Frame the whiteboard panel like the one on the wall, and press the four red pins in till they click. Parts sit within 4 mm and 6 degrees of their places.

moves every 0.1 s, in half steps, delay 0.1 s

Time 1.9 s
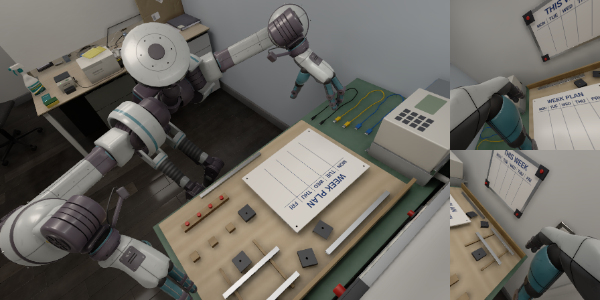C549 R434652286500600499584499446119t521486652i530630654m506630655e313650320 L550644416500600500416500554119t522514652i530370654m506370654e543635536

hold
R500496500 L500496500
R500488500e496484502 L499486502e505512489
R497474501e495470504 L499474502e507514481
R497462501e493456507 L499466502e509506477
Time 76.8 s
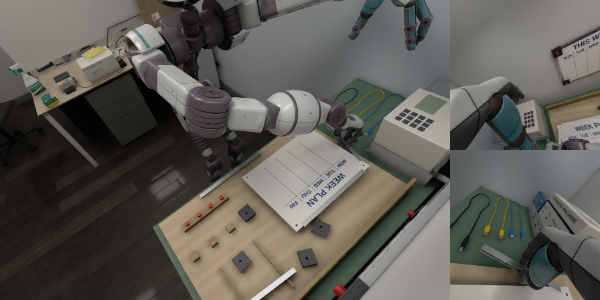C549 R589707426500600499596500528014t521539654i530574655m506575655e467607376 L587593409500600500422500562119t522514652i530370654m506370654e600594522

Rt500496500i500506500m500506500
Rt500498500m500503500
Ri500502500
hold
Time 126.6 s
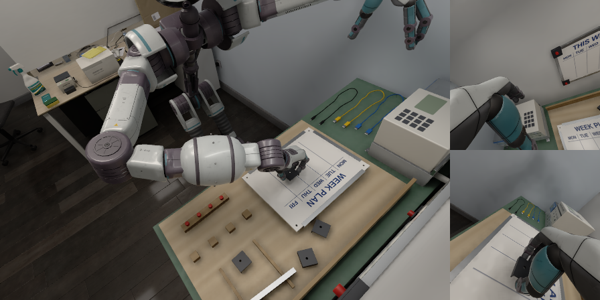C549 R529696385499600499581501558045t522523653i530588655m505589654e400617354 L586593409501600500422500562119t522514652i530370654m506370654e600593522

R596500508497558504500e592442511
R596496508497558504500
R594500510497558504500
R594502508497558504500
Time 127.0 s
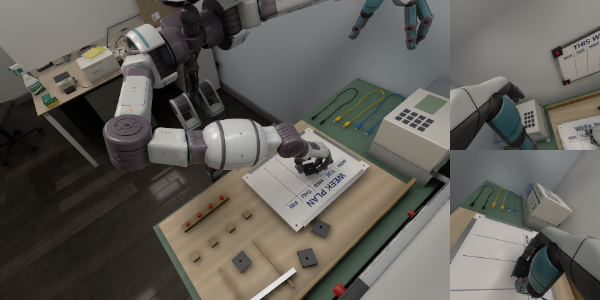C549 R548695387495600499598505521045t522523653i530588655m505589654e418605356 L587593409500600500422500562119t522514652i530370654m506370654e600593522

R596500508497558504500
R599500506497558504500e607492537
R599500506497558504500e610496543
R596500508499558504500e611502550
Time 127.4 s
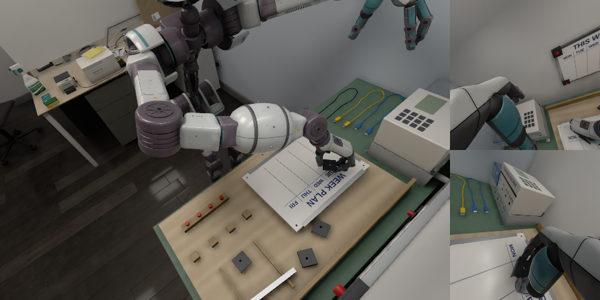C549 R568695389492600501598508479045t522523653i530588655m505589654e440602362 L587593409500600500422500562119t522514652i530370654m506370654e600593522

R596500508500558502500
R597500506500560502500
R595504506499558504500
R588506507499554504500e605518577
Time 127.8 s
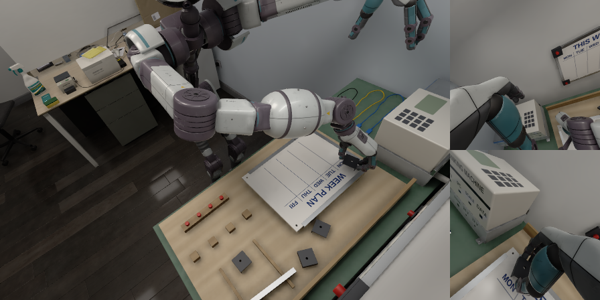C549 R588695391491599506580511441045t522523653i530588655m505589654e462605373 L587593410500600500422500562119t522514652i530370654m506370654e600593522

R560522505498536502500e571520556
R528534503498518500500e535524529
R504530499e514516511
R501512496e505502505
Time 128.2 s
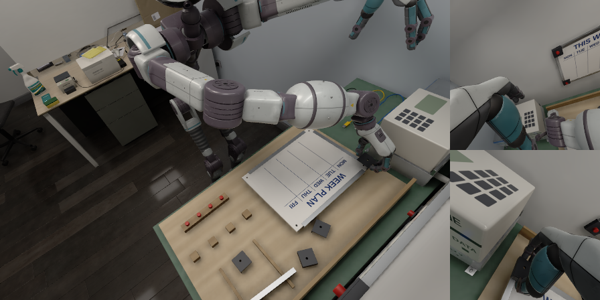C549 R600698393491599509562513423045t522523653i530588655m505589654e478610385 L587593410500600500422500562119t522514652i530370654m506370654e600594522

Re498504500
hold
R500500500498500500500
R500500500
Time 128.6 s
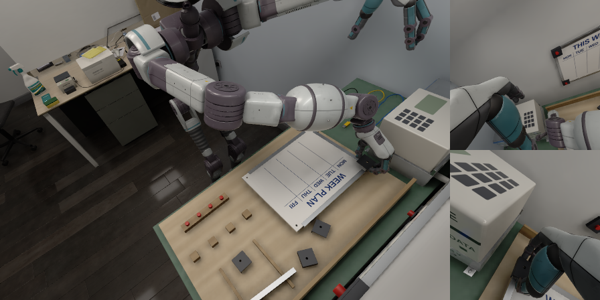C549 R600701392492599509561512422045t522523653i530588655m505589654e478611385 L587593409500600500422500563119t522514652i530370654m506370654e600593522

hold
hold
hold
hold
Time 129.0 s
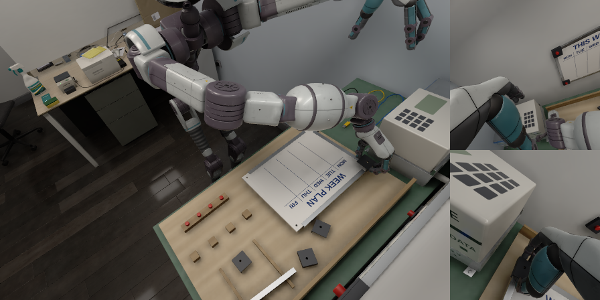C549 R601701392492599508561512422045t522523653i530588655m505589654e478610385 L587593409500600500422500562119t522514652i530370654m506370654e600593522

hold
hold
R498512502
R495524503
R491522502502500500500
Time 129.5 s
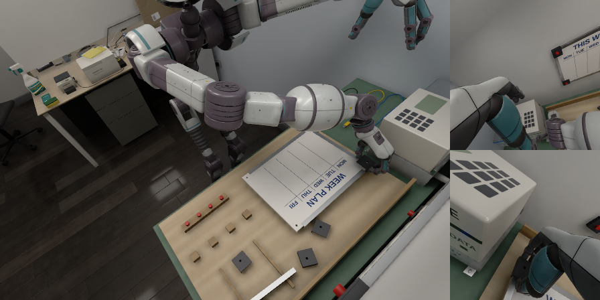C549 R600703393492599509561512422045t522523653i530588655m505589654e478611385 L587593410500600500422500562119t522514652i530370654m506370654e600593522

R490508500
hold
hold
R498500502
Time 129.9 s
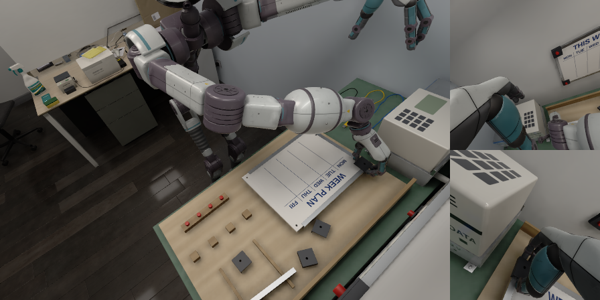C549 R599705393492599509561512422045t521524653i530588655m505589655e477612384 L587593409500600500422500562119t522514652i530370654m506370654e600593522

hold
Rt502511498i499492499m501496499
Rt501504500i500497500m500499500
Rt500499500i500501500m500501500
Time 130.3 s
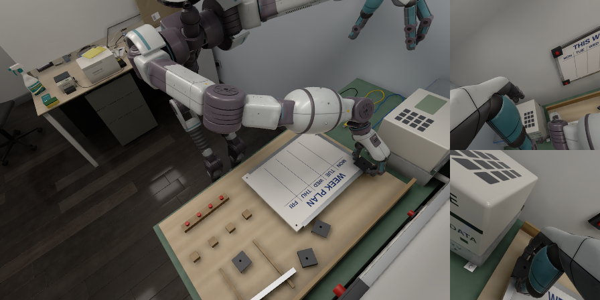C549 R599705393492599509561512422045t522523653i530589655m506589655e477612384 L587593409500600500422500562119t522514652i530370654m506370654e600593522

hold
Ri500501500m500501500
Rt500499500i500501500m500501500
Rt500497500i500503500m500503500
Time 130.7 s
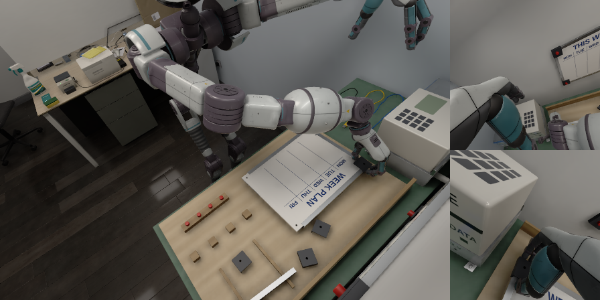C549 R599705393492599509561512422048t522522653i530590655m506591655e477612384 L587593409500600500422500562119t522514652i530370654m506370654e600593522

Rt500496500i500504500m500503500
Rt500498500m500503500
Rt500501500
Rt500502500
Rt500502500
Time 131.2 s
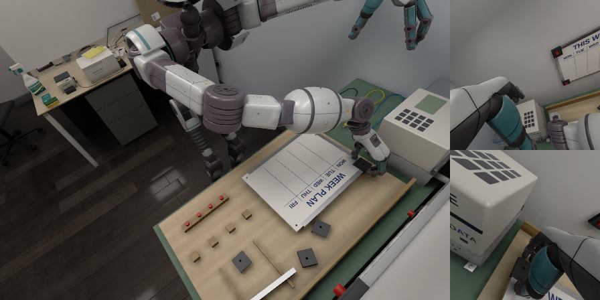C549 R599705393492599509561512422054t522519653i530594655m506594655e477612384 L587593409500600500422500562119t522514652i530370654m506370654e600593522

hold
hold
R500478500t500504500i500495500m500496500e498482500
R498458498t500507500i500491500m500492500e493468497
R479450480t500510500i500489500m500489500
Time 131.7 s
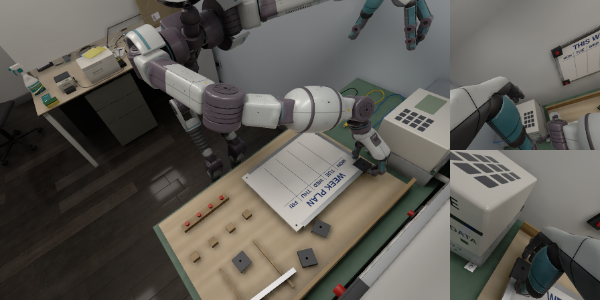C549 R599702393492599509561512422049t522522653i530592655m506593655e477611384 L587593409500600500422500562119t522514652i530370654m506370654e600593522

R456466461500502500500t500511500m500493500
R437478437498502498500t499505500i500494500m500494500e436476451
R424494427498502498500t499504500m500496500e425482447
R419502422t500501499i500497499m500498499e422488449
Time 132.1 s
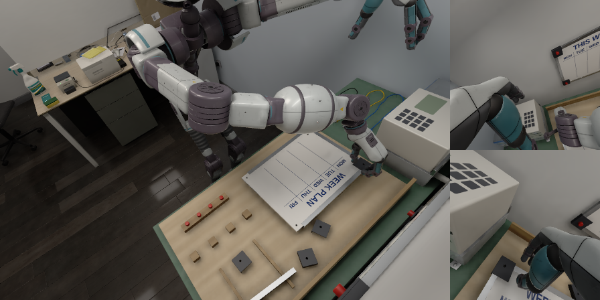C549 R589695383493599508560510421029t522532654i530582655m506583655e468605378 L587593410500600500422500562119t522514652i530370654m506370654e600593523

R421502422498502500500t500506499i500495499m500497499e423488455
R423502424498502500500t500502500i500500499m500499500e422490459
R422502426498502500500t500503500i500498500m500498500e422496461
R421504424498504500500t500499500i500502500m500501500e419496464
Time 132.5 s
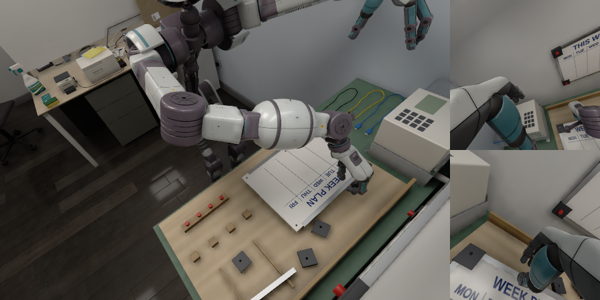C549 R573696367494600506559508420023t521536653i530578654m506580654e452602367 L587593410500600500422500562119t522514652i530370654m506370654e600593522

R421502422e420494469
R421498422498502498500t500499500m500501500e420490473
R421502424e419496474
R421502424498502500500e423502477
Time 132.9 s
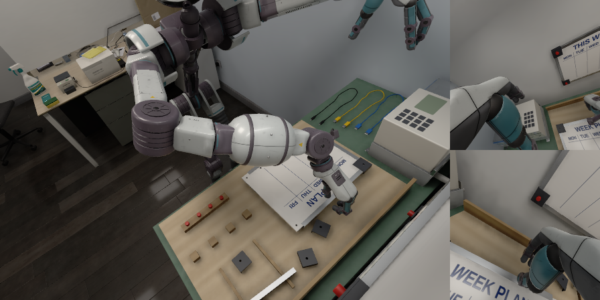C549 R557696350496600505558506419024t521536653i530580654m506581654e435601361 L587593409500600500422500563119t522514652i530370654m506370654e600593523

R421504424498502500500e422500481
R423502424498502498500e426500484
R423500424498502498500e423498487
R421504424498502500500e425502490
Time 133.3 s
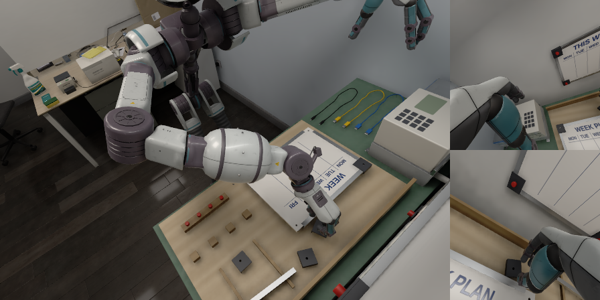C549 R541696334497600504557505418024t521535653i530580654m506581654e418601356 L587593409500600500422500562119t522514652i530370654m506370654e600593522

R421500422498504500500e430500493
R421504424498504500500e432502495
R421502422e431504497
R421500422496502497500e435506498
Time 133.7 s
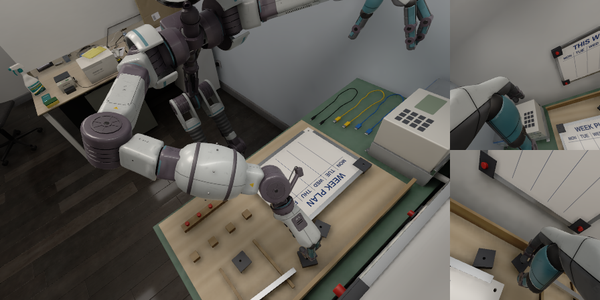C549 R525697318497600502555503417024t521535653i530580654m506581654e404601355 L587593409500600500422500562119t522514652i530370654m506370654e600593522

R421502424e437506500
R422502426498502500500e443508501
R423502424498502500500e449506502
R423504424496502499500e448506504
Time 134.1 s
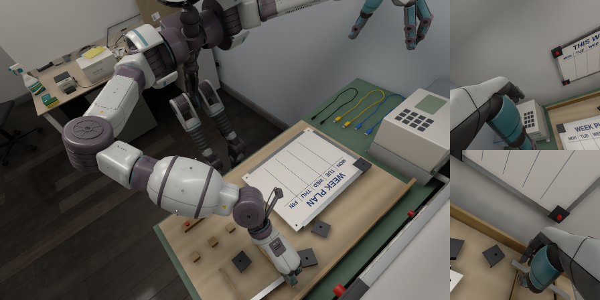C549 R509697301498600501555502416024t521535653i530580654m506581654e390603355 L587593409500600500422500563119t522514652i530370654m506370654e600593522

R425500425496502497500e450508505
R438500441e465506503
R455500459498502500500
R478498477
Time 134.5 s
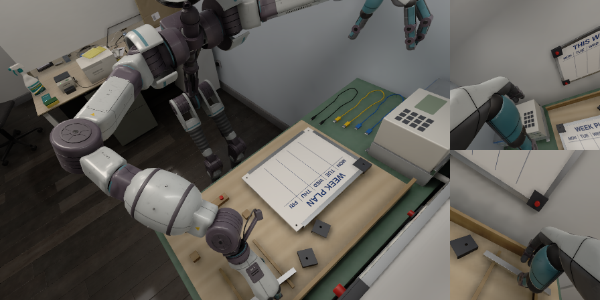C549 R495698287499600500554500416024t521535653i530580654m506581654e381604355 L587593409500600500422500562119t522514652i530370654m506370654e600593522

R492502490
hold
hold
hold
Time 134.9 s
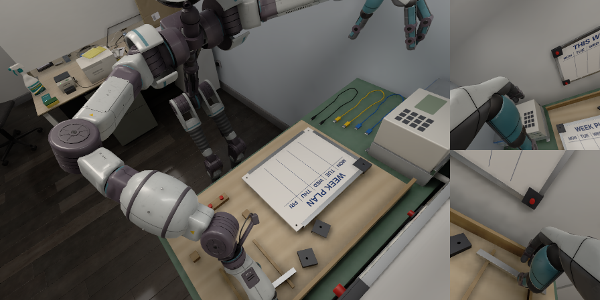C549 R493698285499600499553500415024t521535653i530580654m506581654e379605356 L587593410500600500422500562119t522514652i530370654m506370654e600593522

hold
R500518500
R500538500
R500552500
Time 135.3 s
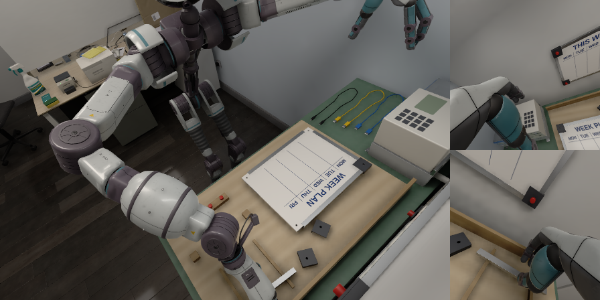C549 R493698285499600499553499415024t521535653i530580654m506581654e379605356 L587593410500600500422500563119t522514652i530370654m506370654e600593522

R500550498e511520498
R500540498e511514498
R500528500e506510499
Re502504500
